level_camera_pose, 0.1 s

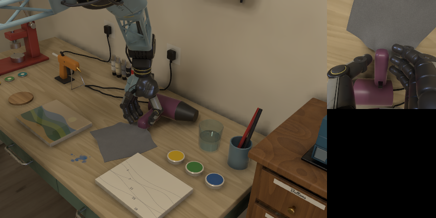R -61 727 1091, 0 100 0, -86 0 51, 42, tips 0 -34 176, 30 32 178, 0 31 178, -30 32 178. Camera 1534, 1 53 85, 100 -2 0
R485682523500600500414500551042t500500500i500500500m500500500r500500500

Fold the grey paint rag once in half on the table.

R485685523500600500414500551043
